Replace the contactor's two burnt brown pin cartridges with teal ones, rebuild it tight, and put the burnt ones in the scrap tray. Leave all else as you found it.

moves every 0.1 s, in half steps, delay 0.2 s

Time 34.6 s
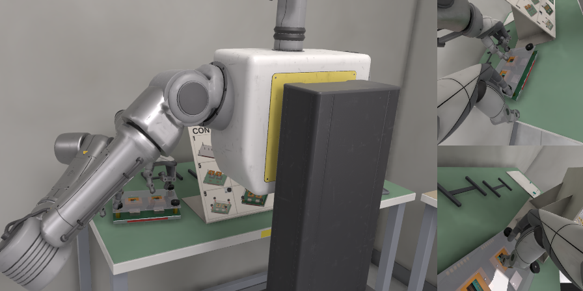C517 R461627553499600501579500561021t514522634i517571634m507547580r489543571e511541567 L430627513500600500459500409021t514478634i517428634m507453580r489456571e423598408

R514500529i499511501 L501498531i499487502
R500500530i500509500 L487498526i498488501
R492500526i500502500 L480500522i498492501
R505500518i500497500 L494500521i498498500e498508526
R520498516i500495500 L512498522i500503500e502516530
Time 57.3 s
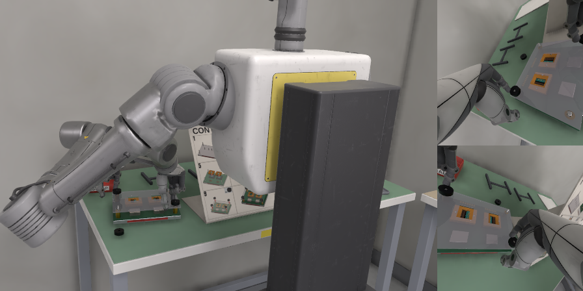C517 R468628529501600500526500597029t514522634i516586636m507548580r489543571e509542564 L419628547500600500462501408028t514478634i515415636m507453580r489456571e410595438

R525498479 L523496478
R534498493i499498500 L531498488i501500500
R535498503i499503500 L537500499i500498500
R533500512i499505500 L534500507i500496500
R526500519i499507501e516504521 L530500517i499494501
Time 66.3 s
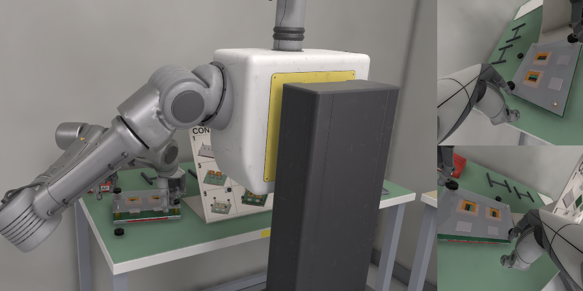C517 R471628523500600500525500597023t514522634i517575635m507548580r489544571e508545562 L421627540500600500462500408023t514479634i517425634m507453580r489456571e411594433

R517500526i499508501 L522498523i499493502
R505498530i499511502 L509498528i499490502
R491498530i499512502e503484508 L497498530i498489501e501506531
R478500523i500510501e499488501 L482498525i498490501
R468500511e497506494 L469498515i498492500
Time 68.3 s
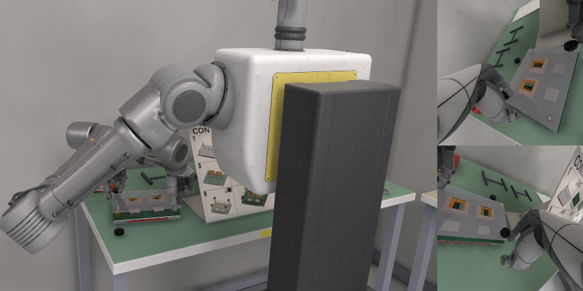C517 R476627525500600500525500597022t514522634i517572634m507548580r489544571e511544566 L426627542500600500462500408021t514478634i518428635m507453580r489456571e412596436

R477500516 L480498522i498493500
R492500520i500499500e499472504 L492498523
R506498522i500495500e499466504 L511500521i499502499
R512496514e502474507 L515496514i500504500
Re500496500
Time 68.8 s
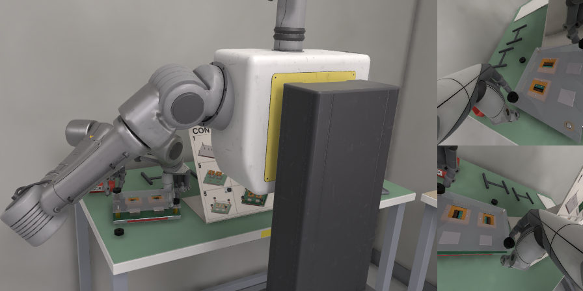C517 R473628532500600500525500597028t514522634i516585636m507548580r489543571e511540567 L424628549501600500461500408027t514478634i516416636m507453580r489456571e411596442

hold
hold
Li500501500
hold
R498498490 L498500490
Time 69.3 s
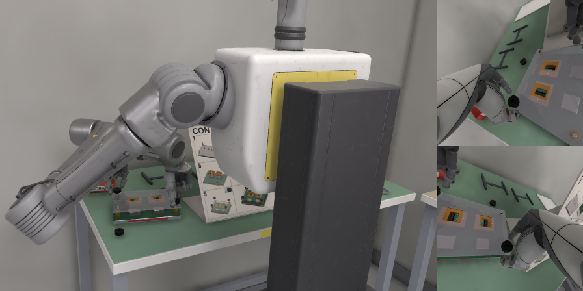C517 R474628534500600500525500597026t514522634i516581636m507548580r489544571e511537568 L425627551500600500462500408026t514479634i516420636m507453580r489456571e412597444

R492498476e491518486 L489500476
R482498472e492532485 L479500475
R475498480e492528485 L471498484
R475498480i500494499e488516481 L471500484
R482498475i501491499 L477498478i500507499
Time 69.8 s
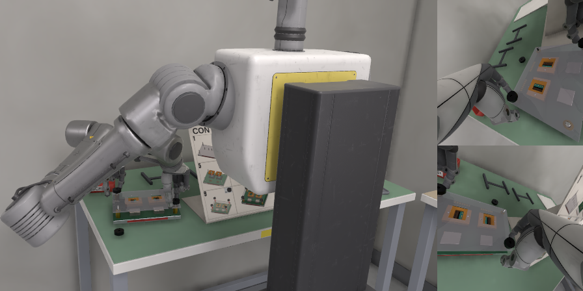C517 R472627531500600500525500597028t514522634i516585636m507548580r489544571e510540566 L423628548500600500461501408027t514479634i516416636m507453580r489456571e411596440

R493498469i501490499 L488498472i501508499
R505498469i500492499 L500496470i501508499
R519498477 L515498475
R529498486i500501500 L525498482i501503500
R534498499i500503500 L531498493i501500500e511512497
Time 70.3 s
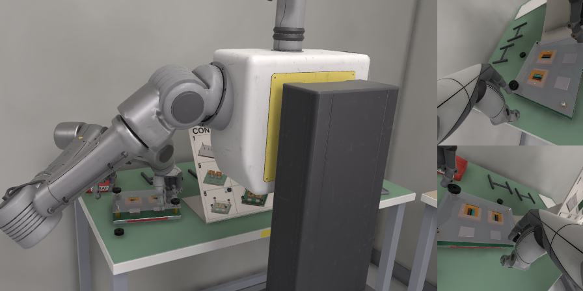C517 R467627526500600500525500597025t514522634i517578635m507548580r489544571e507543561 L418628544500600500462500408025t514479634i516421635m507453580r489456571e410594435

R534498507 L535500500
R530500517i499505501 L534498510i500496501
R524500525i499507501 L529498519i499494501
R511500529i499509502 L517498526i499493501
R498500528i500508501 L505500527i499494501
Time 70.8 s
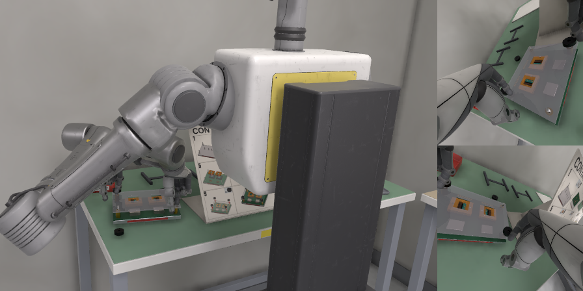C517 R475627524500600500525500597023t514522634i517574634m507548580r489544571e509543564 L425628541500600500462500408022t514478634i518426634m507453580r489456571e412596434

R484498523i500505501 L491498524i499495501
R475498512 L481498518i499498500
R472498501i500499500 L473498508
R470498491i501497499 L472498501i499502499
R475498482i501495499 L481498509i500504500
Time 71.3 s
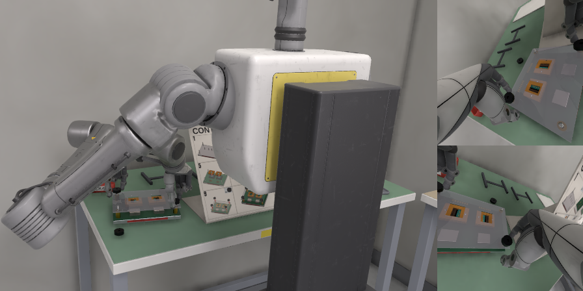C517 R473627530500600500526500597028t514522634i516585636m507548580r489544571e511541567 L425628547500600500461500408027t514478634i516417636m507453580r489456571e412597440

R482498475i500493499 L495500523i500505500
R496498472i500494499 L518500522i500504500
R508498474i499495500 L536498509i500502500
R520498478 L534496499
R529498483
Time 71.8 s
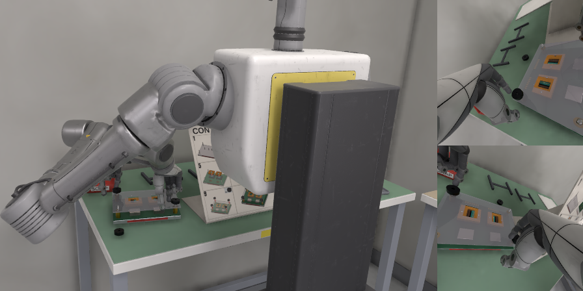C517 R467627526500600500525500597026t514522634i517580635m507548580r489544571e507542562 L421628551501600500462500408026t514479634i516420636m507453580r489456571e411596443

R532498495e510510512
R534500507i500502500
R530500517i499504500
R524500525i499506501
R509500528i499508501
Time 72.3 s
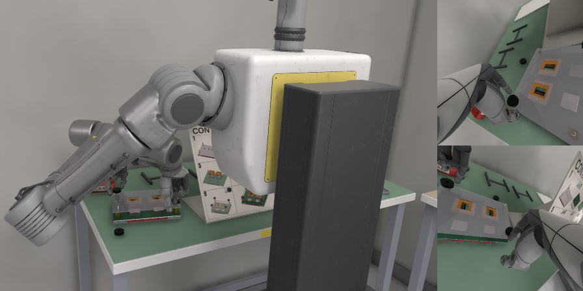C517 R473627523500600500525500597023t514522634i517574635m507548580r489544571e508543563 L425628551500600500462500408025t514479634i516420636m507453580r489456571e412597444

R498500528i500508501
R485498522i500506500
R478498515i501501500e493486493
R485500516e497482500
R502500524i501497500
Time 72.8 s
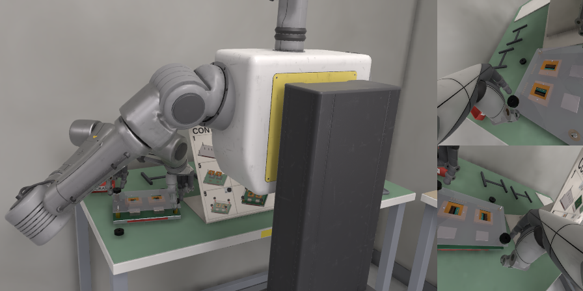C517 R475627530500600500526500597028t514522634i516584636m507548580r489544571e511542567 L425628551500600500462500408025t514479634i516420636m507453580r489456571e412597444

R511500521i500496500
hold
hold
hold
Ri500499500
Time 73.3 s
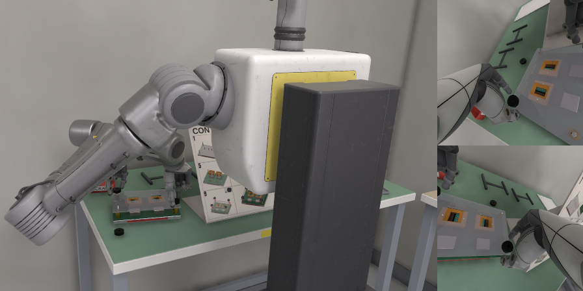C517 R474628534500600500525500597027t514522634i516581636m507548580r489544571e512539569 L425628551500600500462500408025t514479634i516420636m507453580r489456571e412597444

hold
Rt500502500i500497500 Lt500498500i500504500
Rt501504500i500494500 Lt501496500i501506500
R503498500 Lt501496500i501506500
Rt501504500i500494500 Lt501496500i500506500
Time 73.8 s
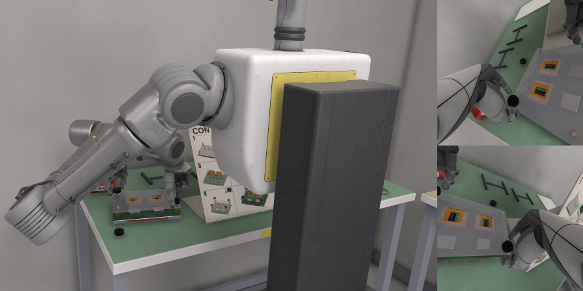C517 R473628534500600500525500597025t514523634i516579636m507548580r489544571e512539569 L425628551500600500462500408023t514478634i516422636m507453580r489456571e412597444

Rt501503500i500494500 Lt501496500i500506500
Rt501503500i500494500 Li500506500
Rt500503500i500494500 Lt500496500i500507499
Rt501504500i500499499 Lt501496500i500501499
Lt500501500i500503499
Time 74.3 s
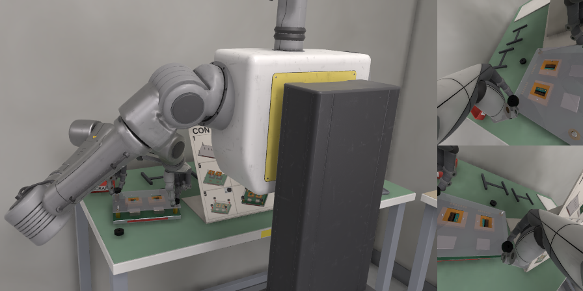C517 R473628534500600500525500597015t515528634i516571636m507548580r489544571e512539569 L425628551500600500462500408014t515472634i517430636m507453580r489456571e412597444

Rt500501500i500496499 Lt500496499i501507498m500500499r500500499
Rt500504499i501490499m500499499r500500499 Lt501492498i502512497m500500497r500500497
Rt501508498i502486497m500500496r500500497 Lt501490498i502513497m500500496
R504498498500482500500t500509498 L501498499500482500500t501491498r500500497
R503498497500438500500t501510498i502487497m500500497r500500497 L503498497499438501500t500491498m500500497r500500497e551552498
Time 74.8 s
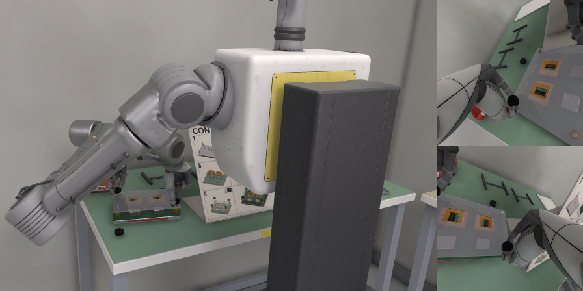C517 R473628534500600500525500597012t515530634i516569636m507547579r489544570e512539569 L425628551500600500462500408012t515471634i517432635m507453578r489456569e412597444

R501496499501398501500t501510498m500500497r500500497 L503498497499400501500t500491498m500500497r500500497
R503496497501380501500t500509498m500500497r500500497 L504496498501380501500t500491498m500500497r500500497
R504496498500396500500t501509497m500500497r500501497 L504496498501394501500t500492498m500500497r500499497
R504494498500442500500t501510497m500500497r500501497 L504494498500440503500
R501492499t500509498m500500497r500501497 L503494500t500492498m500500497r500499497
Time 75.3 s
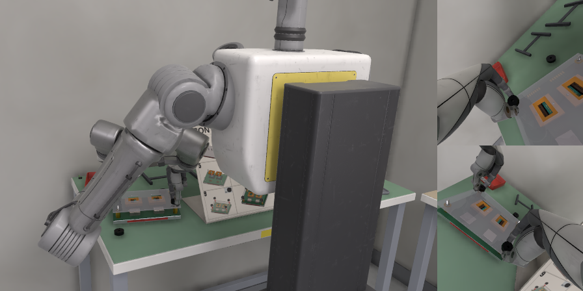C517 R473627534500600501456499590012t515530634i517568636m507548574r489544565e514528572 L425628551501600501530500405011t515470634i517432636m507453574r489456565e426610445

R501490499 L501492499
R501488499t500506499i501491497m500500497r500501498 L503488497t501494499i501508498m500500497r500499498
R504486498499500501500t500505499i500495498m500500498r500501499 L503484497t500495499i500506498m500499498
R504482498m500500501r500500501 L504480498t501494499i501508498m500499499r500499501
R503480500r500500502 L503478500500498500500t501495499i501507498
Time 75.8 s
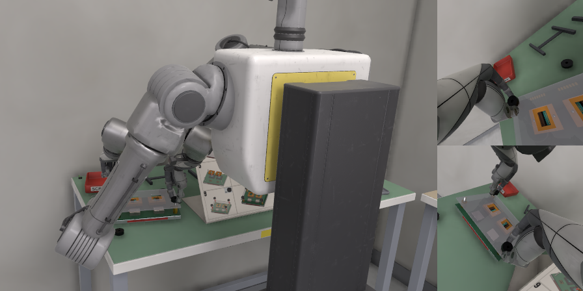C517 R473626534500600501442499582012t515529634i517568636m507548570r489545561e516522574 L425626551500600500545500411012t515470634i517432636m507453570r489455561e433615449

R501482499m500500503r500499503 L503480500t501496499i501505499m500500502r500500502
R501488499 L501488499m500500503r500501502
R503494500
hold
L503498500
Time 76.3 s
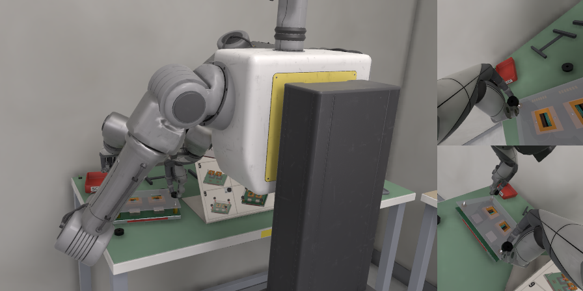C517 R473622534499600500442500581013t515529634i516568636m507548572r489545564e517519575 L425623551500600500546500411013t515471634i517433636m507452571r489455563e432614451

R503498497500502500500 L501496501500504500500
R505496491500504500500 L497494503500514500500
R509494481500508500500 L489492506500528500500m499500501r500500501
R513494468500516500500 L481494509500546500500
R517496456500522500500 L472494515501562501500t501494499i500506498
R519498447500526500500i501493499m500500501 L467494518501574501500t501493499i501507498e430440493
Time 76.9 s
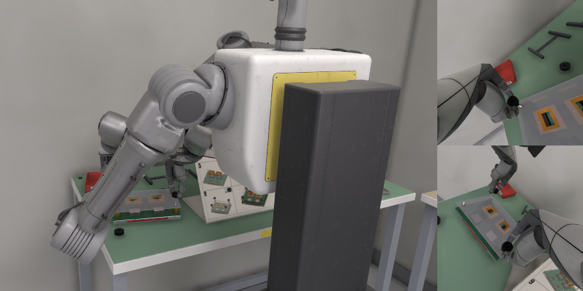C517 R474622533499600500444500583013t515529634i516568636m507548572r489545564e516520574 L425622551500600500540500408013t515472634i517433636m507452572r489455564e428612450

R522504444501528499500t500507498i501492498 L463496520500580500500t501492499i501508498m500500499r500500499e428432504
R519514450500526500500t500508498i501491498m500500499r500501499e473550467 L463496520501582499500t501491498m500500497r500499498e431430518
R517526458500520500500t501509498m500500498r500501498e487570479 L465500520501580499500t501490498i501510497r500499497e442434530
R514538470500516500500t501510498i502490497m500500497e498584490 L470510518501570499500m500499497e460450540
R513548477500512500500t500506499i501493498m500501498r500501498e507592493 L475528515501556499500r499499498
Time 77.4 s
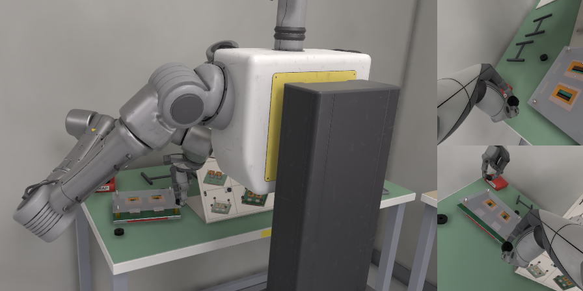C517 R478622520500600500464500593012t515529634i516568636m507548572r489545564e508528565 L415622556499600499474499403012t515471634i517433636m507452571r489455564e411597450

R509552484500508500500t500505499i501495498m499500500r500500499e513586495 L483548509501542499500
R505548491t500505499i500495499m500500502r500499501e517574499 L490558505501528499500
R504538496t501506499r500499502e517556502 L496556502500514500500
R503528497m500500502e514540502 L501546501
R504520498t500505499r500500502e514532502 L503532500t501492498i501508498m500500499
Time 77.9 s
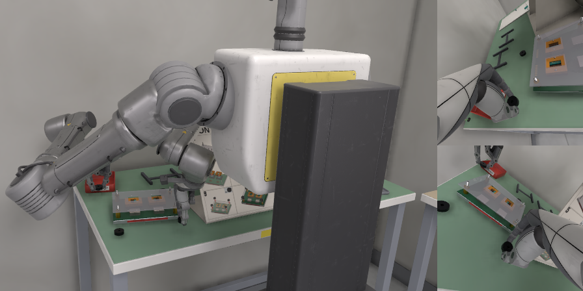C517 R480634515500600500473500596013t515529634i517568636m507548571r489545562e510549563 L409631560500600500434500425012t515471634i517433635m507451569r488453561e406590458

R503514500e513526504 L503520500t501493498i501507498
R503508500 L503510500t501496499i500504499m500500501r501501500
Lm500501503r501501502
Lm500501504r500502503
Lr500501503
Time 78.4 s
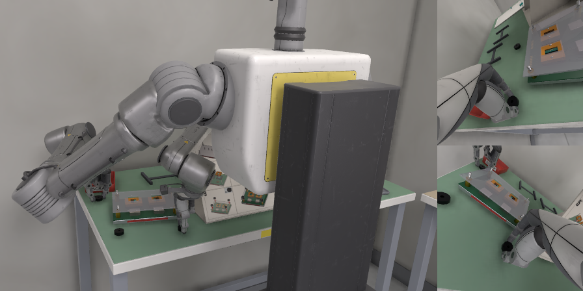C517 R480639514500600500473500596012t515530634i516569636m507548572r489545565e513557564 L409640560500600500432500427013t515471634i517433636m507451568r488453561e409593459

Rt500503499i501496499 Lt501497499i501503499m500500501r500500501
Rt500501500i500499500e506510503 Lt500499500i500501500m500500498r500499498
Rt500499500i500501500 Lt500501500i500499500
hold
Rt500499500i500501500 Lt500501500i500498500
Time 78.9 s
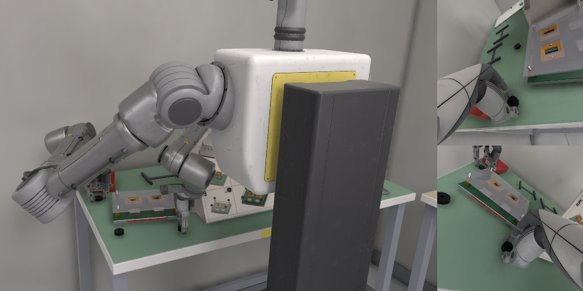C517 R480639514500600500473500596013t515529634i516569636m507548572r489545565e513558564 L409640560500600500432500427013t515472634i517433635m507452571r489455564e409593459

Rt500499500i500501500 Lt500501500
Rt499496500i499504500 Lt499504500i499495500
Rt499493500i500509499m500500502r500499503 Lt499507500i499487500m500500504r500501504
Rt499490500i500511499m500498504r500499504 Lt498508500i499483500m500500505r500502506
Rt499493500m500498504r500499505 Lt499505500i500484499m500500504r500502507
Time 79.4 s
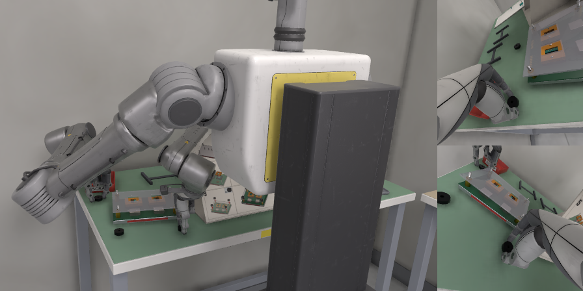C517 R480639514500600500473500596016t515527634i516571636m507548573r489545565e513558564 L409640560500600500432500427016t514475634i517431635m507452569r489454562e409593459

Rt500497500m500500505 Lt500501500i500490499m500500506r500501505
Rt500501500i500501500 Lt500499500i500499500m500500506r500500504
Rr500500501e506508503 Li500505501r500500502
Rm500500501e510514504 Lt500499500i500506501m500500502
R503494500e513516507
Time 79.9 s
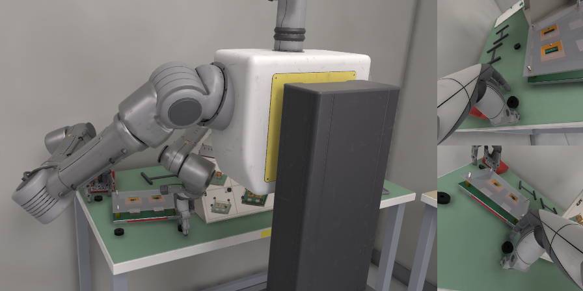C517 R480639514500600500473500596030t513519634i516582635m507547579r489544570e513558564 L409640560500600500432500427032t513481634i516412635m507453578r489456570e409593459

R503484500e512510508 Li500502500
R503470500e509500511
R502456504e505486513 Li500501500
R500438511500496500500e496452519 L503494497
R499414521500494500500e484396523 L503484497
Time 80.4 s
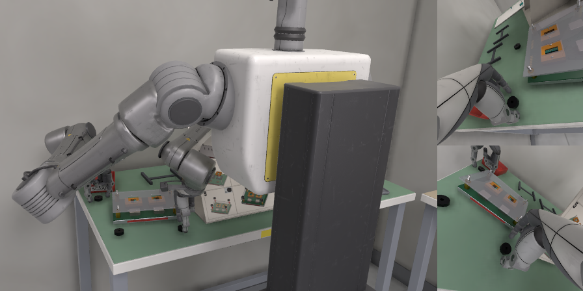C517 R480637515500600500473500596029t513520634i516582635m507547580r489544571e516561565 L409640560500600500432500427029t514480634i516418636m507453580r489456571e409593459

R500394530500494500500e480346525 L503470500
R504384537500496500500e487316520 L504454498500502500500
R509382544e509320519 L511442497500504500500
R515384552501504499500e537356531 L525434493500506500500
R518388560500508497500e556378536 L544436491500510500500
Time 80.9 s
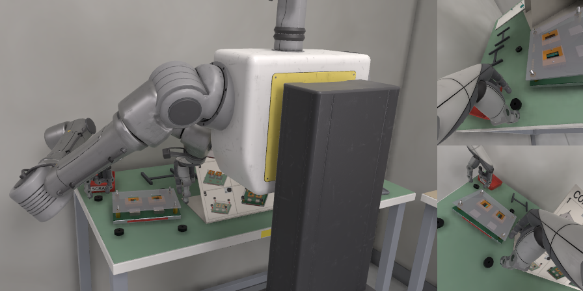C517 R480614521499600500469500595029t513520634i516582635m507547580r489544571e513532571 L409635560500600500432500427028t514480634i516418636m507453580r489456571e407591459

R524392566499510499500e571380536 L565452489501516499500
R524392568500510500500e579392533 L583468484500522497500
R524394566500512500500 L598486479500528497500
R527400568499512499500 L608496478500530497500
R537408575501514499500 L611500478500532497500
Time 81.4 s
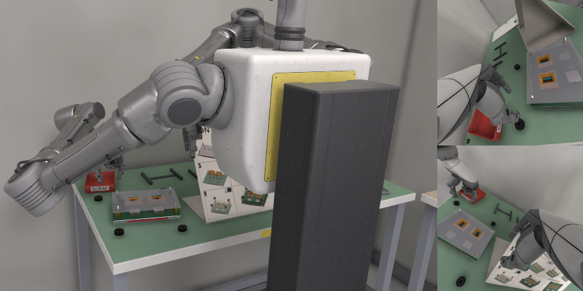C517 R484586536499600500475500597029t513520634i516582635m507547580r489544571e527499579 L421622558500600501424501435028t514480634i516418636m507453580r489456571e405588458

R548420583501518499500 L614500478500532497500
R558438587500520500500 L614498478500532497500
R568456591500522500500 L611500478500530497500
R578474595501524499500 L603504481500528497500
R584486597501524499500 L584508483500524497500
